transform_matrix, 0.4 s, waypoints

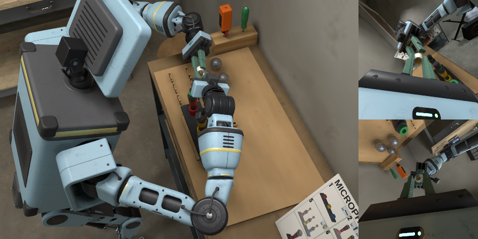R 482 -39 279, 14 91 -39, -90 28 34, 24. L 490 -6 277, -30 -95 0, -58 19 -79, 21. Base. Camera 144 -822 1291, 17 54 -83, 92 -38 -6
right matrix: -0.414 -0.900 0.137 0.482 -0.302 0.278 0.912 -0.039 -0.859 0.336 -0.386 0.279; gripper: 0.024
left matrix: -0.759 -0.578 -0.300 0.490 0.236 0.185 -0.954 -0.006 0.607 -0.795 -0.004 0.277; gripper: 0.021
base: 0.000 0.000 0.000

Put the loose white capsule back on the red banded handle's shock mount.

right matrix: -0.448 -0.882 0.149 0.477 -0.317 0.312 0.896 -0.064 -0.836 0.354 -0.419 0.276
left matrix: -0.773 -0.560 -0.299 0.494 0.194 0.241 -0.951 0.006 0.605 -0.793 -0.078 0.274; gripper: 0.001
